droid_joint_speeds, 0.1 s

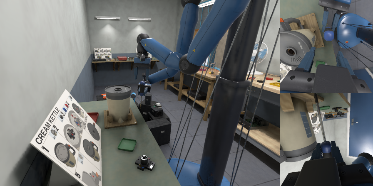R joints 43 -2 64 73 -108 54, 362 -201 157, 32 94 -10, -95 31 -7, 27. L joints -52 20 95 -1 -114 -55, 370 -154 277, 3 -1 -100, -95 30 -3, 61. Torso joints 842. Base. Camera 480 739 507, -10 -93 -35, -99 11 1

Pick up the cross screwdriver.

[0.03, -0.13, 0.03, 0.18, 0.07, 0.17, 1.00, -0.14, 0.14, -0.19, 0.04, 0.00, -0.11, 0.38, 0.000, 0.000, 0.000, 0.00]
